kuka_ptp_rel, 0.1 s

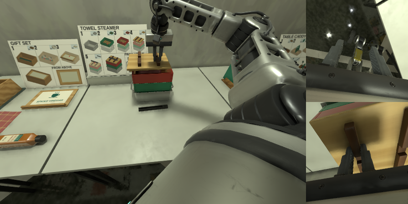R joints 105 65 -90 91 -94 97 60, 483 -401 240, 18 -12 -98, 57 82 1, 16. L joints 105 70 -84 126 -73 103 -108, 330 265 232, 0 0 -100, 23 -97 0, 55. Torso joints 432. Base. Head -40 46. Camera 102 -52 456, 53 -45 -72, -64 -77 0

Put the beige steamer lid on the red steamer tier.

R: PTP_REL {A1 -0.31, A2 0.78, A3 -0.06, A4 0.37, A5 -0.19, A6 -0.37, A7 -0.38}
R: GRIP(0.0)
L: PTP_REL {A1 -0.01, A2 0.04, A3 0.00, A4 -0.01, A5 -0.01, A6 -0.01, A7 -0.05}
